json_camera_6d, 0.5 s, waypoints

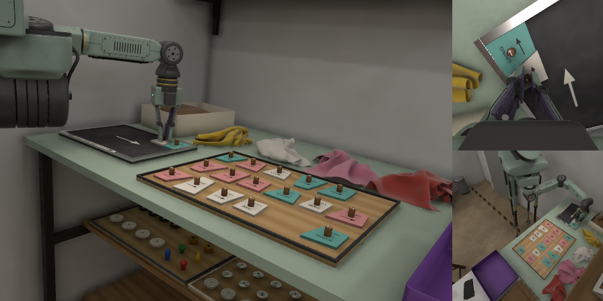R -192 -51 1181, -10 96 26, -91 3 -42, 11. Base. Camera 319, 9 -96 -26
{"arm": {"position": [-0.192, -0.051, 1.181], "rotation": [0.414, 0.279, -0.866, -0.905, 0.025, -0.425], "gripper": 0.011}, "base": [0.000, 0.000, 0.000]}

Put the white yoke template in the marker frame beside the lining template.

{"arm": {"position": [-0.190, -0.049, 1.183], "rotation": [0.409, 0.278, -0.869, -0.908, 0.029, -0.418], "gripper": 0.008}, "base": [-0.001, 0.000, 0.000]}
